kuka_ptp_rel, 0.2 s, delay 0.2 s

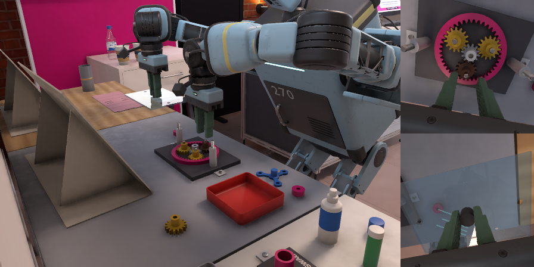R joints 143 50 -96 109 106 -95 57, 482 -241 128, 0 0 -100, 2 -100 0, 21. L joints 141 14 -102 100 108 -80 84, 461 8 71, 0 0 -100, 3 -100 0, 30. Torso joints 335. Base. Camera 912 724 413, -48 -79 -38, -84 54 -4

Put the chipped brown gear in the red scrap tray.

R: GRIP(9.7)
L: PTP_REL {A1 -1.14, A2 0.01, A3 -0.73, A4 0.40, A5 -1.33, A6 0.94, A7 0.44}
